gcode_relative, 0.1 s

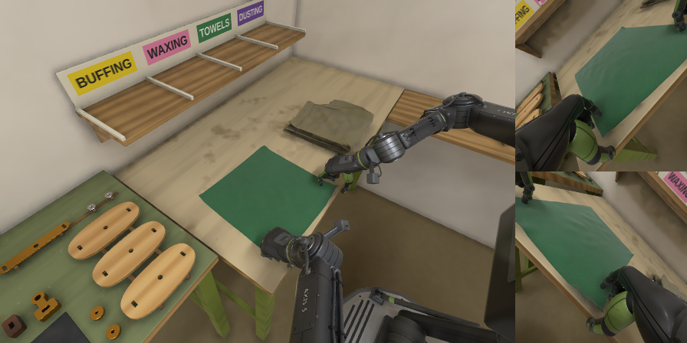R 467 -123 17, 0 0 -100, 97 24 0, 39, tips 15 10 124, 15 84 125, 6 44 74, -10 40 66, -22 39 59. L 469 177 16, 0 0 -100, -98 22 0, 39, tips 15 -10 124, 15 -84 126, 7 -43 75, -10 -40 66, -21 -39 59. Base. Camera 333 451 664, 42 -54 -73, -79 -62 0

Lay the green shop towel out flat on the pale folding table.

T1 G91 G1 X0.0 Y0.0 Z0.0 A0.0 B0.0 C0.0 S38.5
T2 G91 G1 X0.1 Y0.0 Z-1.3 A0.0 B0.0 C0.0 S39.0
